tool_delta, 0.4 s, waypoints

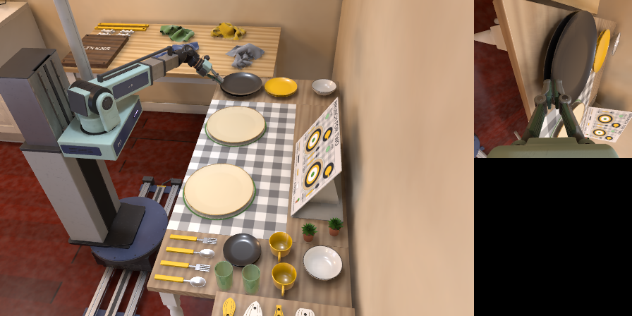R -139 1138 1832, 74 67 -12, 66 -74 -11, 4. Camera 1181, -3 68 73, 100 4 0

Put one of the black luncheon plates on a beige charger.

R500501494498500500496
